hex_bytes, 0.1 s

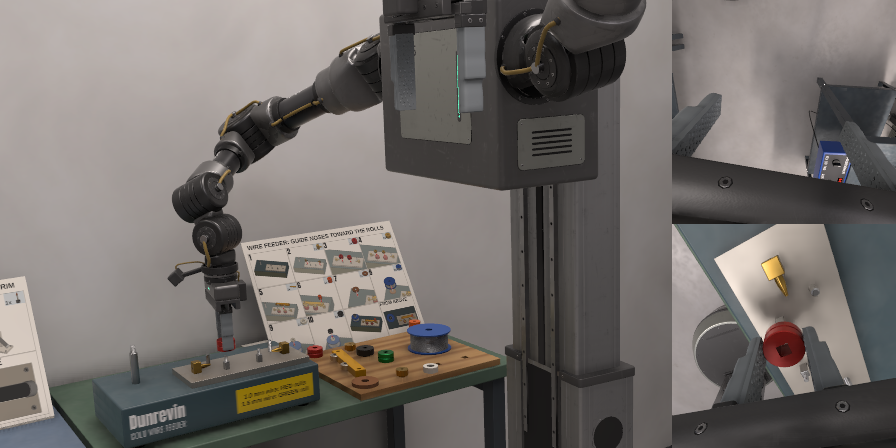R -240 504 1680, 0 100 0, -31 0 95, 35. L 93 32 858, 0 100 0, 41 0 -91, 110. Base. Camera 1417, -1 17 99, 100 5 0

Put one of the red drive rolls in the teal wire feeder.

806801807800800800C5F800800800800800800000800800800
